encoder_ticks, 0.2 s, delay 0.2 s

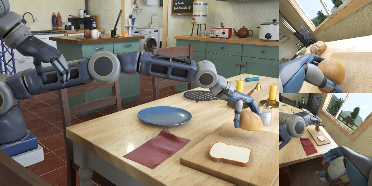R joints -39 -3 -1 117 28 30 -10, 500 188 271, -20 28 -94, 82 57 0, 44, tips 12 11 105, 18 68 106, 3 68 105, -11 68 102. L joints 51 71 18 30 -31 32 37, 777 723 86, 31 6 -95, -39 -90 -19, 78, tips 13 6 105, 18 -84 106, 4 -86 105, -10 -80 102. Torso joints 396. Camera 1144 -126 423, -70 66 -27, 69 72 0
1602,2011,2035,3377,2371,2393,1931,44,12,11,105,18,68,106,3,68,105,-11,68,102,2625,2855,2257,2388,1696,2410,2467,78,13,6,105,18,-84,106,4,-86,105,-10,-80,102,396

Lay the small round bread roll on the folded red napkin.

1602,2010,2036,3376,2370,2394,1932,44,12,11,105,18,68,106,3,68,105,-11,68,102,2609,2782,2157,2522,1783,2337,2476,77,13,5,105,18,-83,106,4,-85,105,-10,-79,102,395
